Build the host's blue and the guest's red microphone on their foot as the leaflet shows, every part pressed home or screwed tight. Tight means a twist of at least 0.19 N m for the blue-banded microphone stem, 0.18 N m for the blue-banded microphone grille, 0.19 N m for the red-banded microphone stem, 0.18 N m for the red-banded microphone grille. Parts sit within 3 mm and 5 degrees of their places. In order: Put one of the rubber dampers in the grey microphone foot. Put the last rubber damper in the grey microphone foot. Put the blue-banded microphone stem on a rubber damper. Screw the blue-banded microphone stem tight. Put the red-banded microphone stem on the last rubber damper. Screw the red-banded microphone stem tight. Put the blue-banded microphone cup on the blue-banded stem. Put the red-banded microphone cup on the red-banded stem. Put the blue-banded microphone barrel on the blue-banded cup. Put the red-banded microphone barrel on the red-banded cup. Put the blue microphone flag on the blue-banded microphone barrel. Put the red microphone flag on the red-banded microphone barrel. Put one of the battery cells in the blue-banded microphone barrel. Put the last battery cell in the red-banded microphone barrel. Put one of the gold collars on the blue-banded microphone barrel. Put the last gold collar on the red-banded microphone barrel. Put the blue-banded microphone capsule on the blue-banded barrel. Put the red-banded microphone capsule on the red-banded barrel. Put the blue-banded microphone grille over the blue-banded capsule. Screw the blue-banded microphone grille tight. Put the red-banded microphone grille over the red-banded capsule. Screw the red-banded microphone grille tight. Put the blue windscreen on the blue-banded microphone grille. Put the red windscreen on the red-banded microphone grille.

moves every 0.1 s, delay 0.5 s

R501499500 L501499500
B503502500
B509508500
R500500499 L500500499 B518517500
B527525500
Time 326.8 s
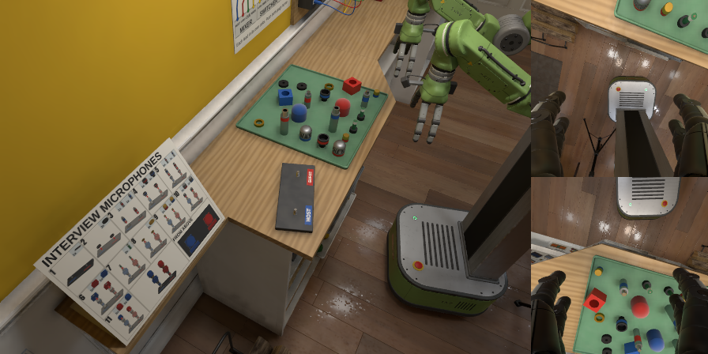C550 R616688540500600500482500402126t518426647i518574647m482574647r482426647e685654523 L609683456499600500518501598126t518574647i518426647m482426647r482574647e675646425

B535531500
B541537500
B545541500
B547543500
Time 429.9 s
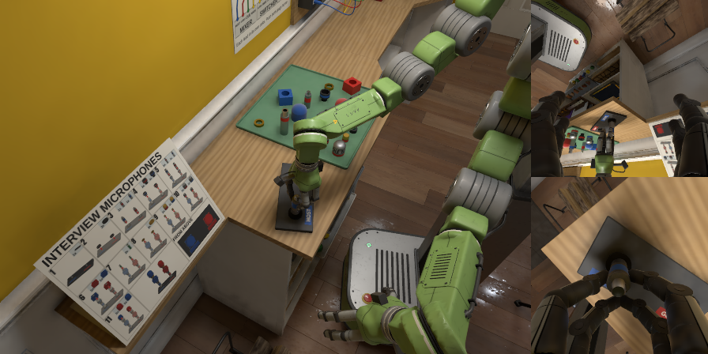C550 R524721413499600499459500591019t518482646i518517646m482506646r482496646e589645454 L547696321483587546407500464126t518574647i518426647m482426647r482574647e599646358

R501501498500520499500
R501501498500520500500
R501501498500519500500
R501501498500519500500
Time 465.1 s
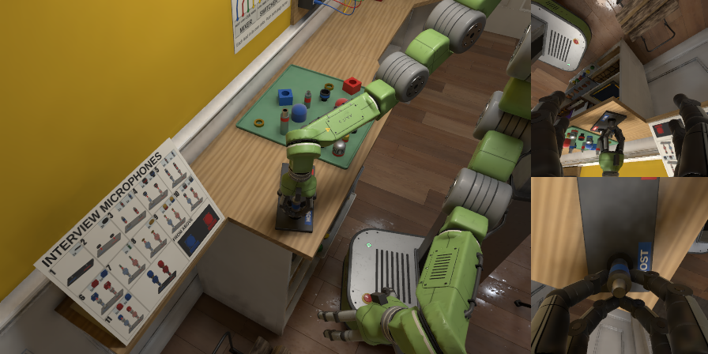C550 R520722407500600500599501484018t518483646i518518646m482504646r482494646e582641449 L547696321483587546407500464126t518574647i518426647m482426647r482574647e599646358

R500502504500520499500i498471486
R500502504500520500500i498471486
R500502504500519500500i498471486
R501502504499520500500i498471486
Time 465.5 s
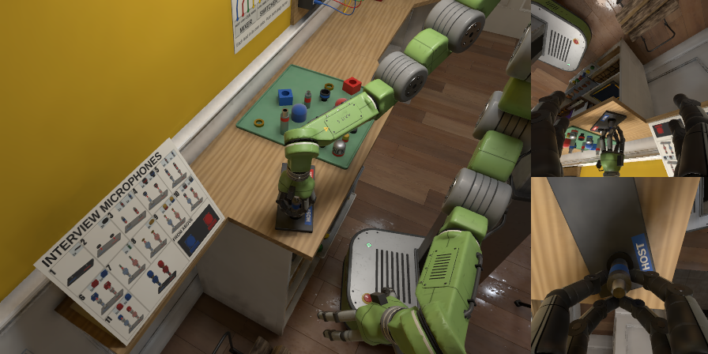C550 R519722407499600500590501456018t518483646i518517646m482504646r482494646e582641449 L547696321483587546407500464126t518574647i518426647m482426647r482574647e599646358

R501502504499520500500i498471486
R501502504500517500500i498471486
R501502503500515500500i498471486
R502502503500514500500i498471487
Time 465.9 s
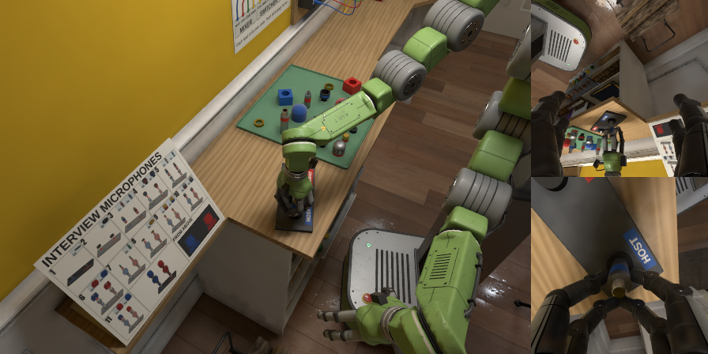C550 R518723408500600500573500432018t518483646i518518646m482504646r482494646e580640448 L547696321483587546407500464126t518574647i518426647m482426647r482574647e599646358

R502502503500514500500i498471486
R502502504500514500500i498471486
R502502504499514500500i498471487
R502502503499514500500i498471486
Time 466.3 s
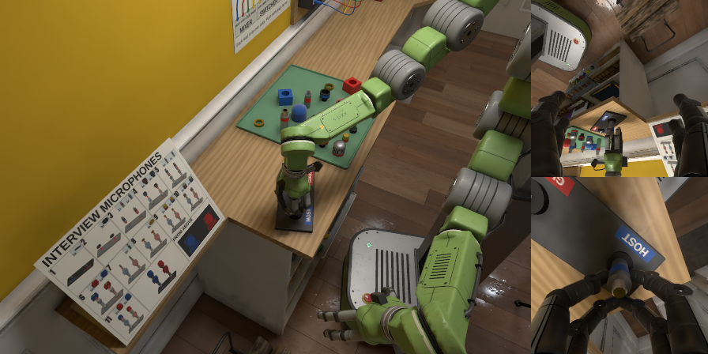C550 R517723408500600500553500415018t518483646i518517646m482504646r482494646e580640449 L547696321483587546407500464126t518574647i518426647m482426647r482574647e599646358

R502502503500514500500i498471486
R502502503500514500500i498471487
R502502503500514500500i498471487
R503502503500514500500i498471487
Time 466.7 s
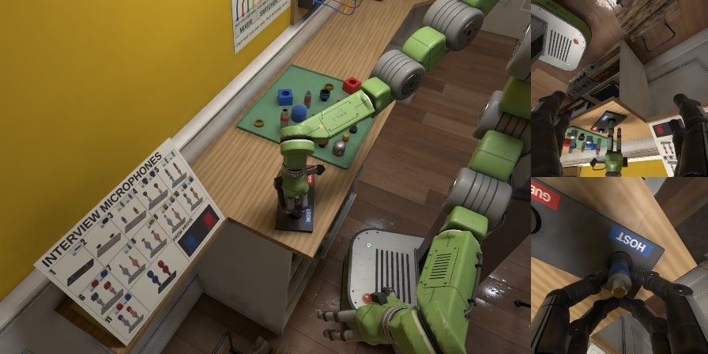C550 R517723409499600500534500406018t518483646i518517646m482504646r482494646e580641450 L547696321483587546407500464126t518574647i518426647m482426647r482574647e599646358

R503502503500514500500i498471486
R503502503500514500500i498472487
R503502503499514499500i498472487
R503502503499514499500i498472487
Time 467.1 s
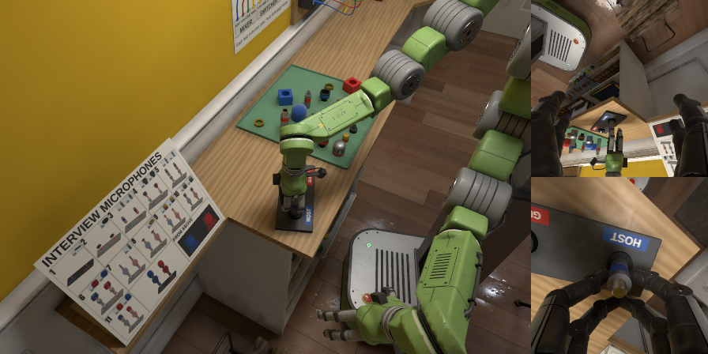C550 R517723410499600500514500401018t518483646i518517646m482504646r482494646e580641450 L547696321483587546407500464126t518574647i518426647m482426647r482574647e599646358

R503502503500515500500i498472487
R503502503500514500500i498472487
R503502503500514500500i498471487
R503502503500514500500i498471487
